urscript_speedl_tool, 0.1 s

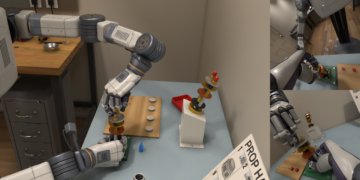R -57 611 744, 15 36 92, 99 -12 -12, 7, tips 22 31 124, 17 63 125, 6 43 72, -10 40 64, -21 39 58. L -54 513 771, -2 100 -1, 88 2 48, 22, tips 15 -28 124, 24 -65 125, 6 -65 125, -10 -40 66, -22 -39 60. Base. Camera 1475, 0 50 87, 100 -1 0

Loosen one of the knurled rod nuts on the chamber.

speedl(in_tool([0.000, 0.000, 0.000, 0.00, 0.00, 0.00]), a=5) # right
rq_move(233) # right
set_thumb([0.000, 0.000, 0.000]) # right
set_index([0.000, 0.000, 0.000]) # right
set_middle([0.000, 0.000, 0.000]) # right
set_ring([0.000, 0.000, 0.000]) # right
set_little([0.000, 0.000, 0.000]) # right
speedl(in_tool([0.000, 0.000, 0.000, 0.00, 0.00, 0.00]), a=5) # left
rq_move(210) # left
set_thumb([-0.001, -0.041, 0.000]) # left
set_index([0.002, 0.042, -0.002]) # left
set_middle([0.000, 0.052, -0.001]) # left
set_ring([0.000, 0.000, 0.000]) # left
set_little([0.000, 0.000, 0.000]) # left
set_base([0.000, 0.000, 0.00])
